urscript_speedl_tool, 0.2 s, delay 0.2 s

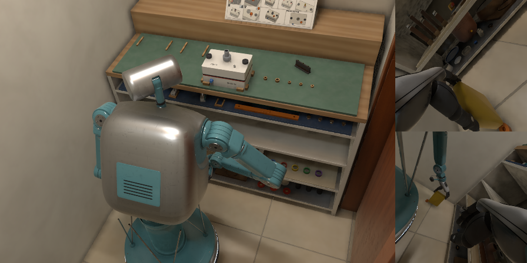R -148 1570 1121, -7 100 5, -78 -9 62, 26, tips 15 26 125, 21 67 125, 4 67 125. L -521 1825 1224, -8 100 5, -35 2 -93, 96, tips 12 8 124, 21 -103 124, 4 -104 126. Base. Camera 1984, -8 74 66, 99 10 0

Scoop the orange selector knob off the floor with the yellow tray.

speedl(in_tool([0.000, 0.000, 0.000, 0.00, 0.00, 0.00]), a=5) # right
rq_move(187) # right
set_thumb([0.000, 0.000, 0.000]) # right
set_index([0.000, 0.000, 0.000]) # right
set_middle([0.000, 0.000, 0.000]) # right
speedl(in_tool([0.000, -0.007, -0.002, 0.00, 0.00, 0.00]), a=5) # left
rq_move(40) # left
set_thumb([0.000, 0.000, 0.000]) # left
set_index([0.000, 0.000, 0.000]) # left
set_middle([0.000, 0.000, 0.000]) # left
set_base([0.000, 0.000, 0.00])
